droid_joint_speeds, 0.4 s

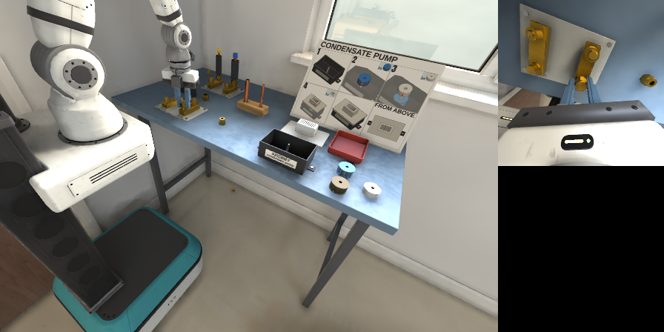R joints 6 15 145 0 20 149, 358 -33 845, 0 0 -100, 42 -91 0, 21. Torso joints 455. Camera -177 -624 1222, 67 36 -64, 54 -84 9

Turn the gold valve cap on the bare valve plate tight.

[-0.01, 0.01, 0.00, -0.04, -0.01, 0.47, 0.84, 0.000]
